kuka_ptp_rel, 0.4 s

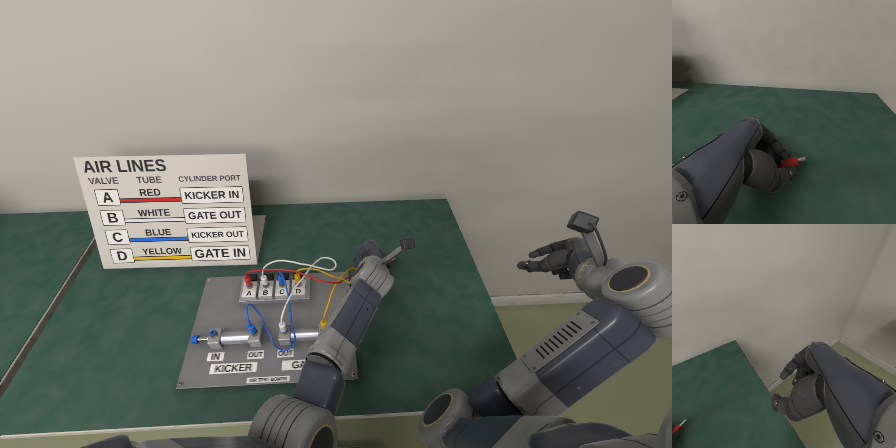R joints -5 20 55 119 11 -89 16, 443 -405 213, 47 33 -82, 57 -82 0, 14, tips 15 27 125, 15 67 126, 7 44 74, -10 40 66, -21 39 60. L joints -57 41 40 44 -50 -33 82, 592 -164 14, 24 -52 -82, -91 -42 0, 2, tips 16 -34 124, 16 -58 125, 6 -44 67, -10 -42 59, -21 -41 53. Torso joints 686. Base. Camera 112 -6 697, 68 -3 -74, -5 -100 0

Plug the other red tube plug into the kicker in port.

R: GRIP(13.7)
L: PTP_REL {A1 -0.31, A2 -0.07, A3 0.04, A4 0.89, A5 0.68, A6 -0.61, A7 -0.74}
L: GRIP(0.0)
L: SET_ring({ring_x -1.0, ring_y 0.2, ring_z -0.6})
